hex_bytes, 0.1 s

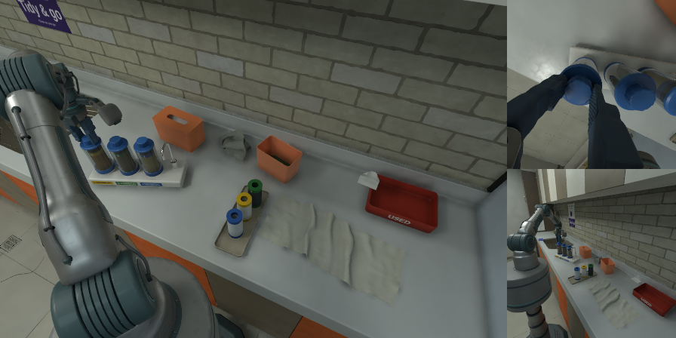R -586 690 728, 1 100 -1, 99 -1 -17, 40. Base. Camera 901, 1 76 65, 100 -1 0

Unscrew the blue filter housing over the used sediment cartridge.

8128038007FE80172BA8E800800800
